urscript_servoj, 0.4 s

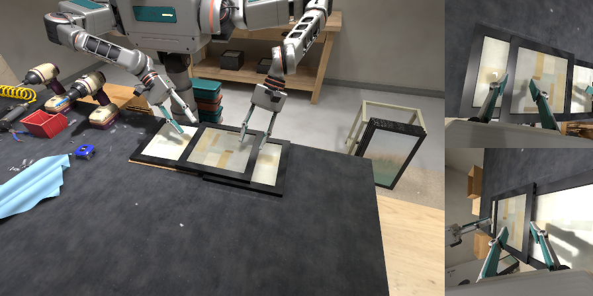R joints 94 -7 -106 88 -128 36 -86, 483 298 100, 24 72 -65, 32 -69 -64, 57. L joints 33 101 -47 112 -93 55 -1, 472 543 79, 42 -21 -88, 0 -97 23, 57. Torso joints 350. Camera 1041 682 570, -68 -30 -67, -36 93 -5
servoj([1.6446, -0.1222, -1.8540, 1.5306, -2.2314, 0.6246, -1.5084]) # right
rq_move(154) # right
servoj([0.5798, 1.7677, -0.8178, 1.9631, -1.6230, 0.9625, -0.0138]) # left
rq_move(154) # left
set_torso([0.350])

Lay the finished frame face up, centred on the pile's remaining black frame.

servoj([1.8715, -0.0003, -1.8189, 1.6973, -1.9468, 0.8130, -1.6443]) # right
servoj([0.5646, 1.6580, -0.6651, 2.0244, -1.8162, 1.2199, 0.3907]) # left
rq_move(124) # left
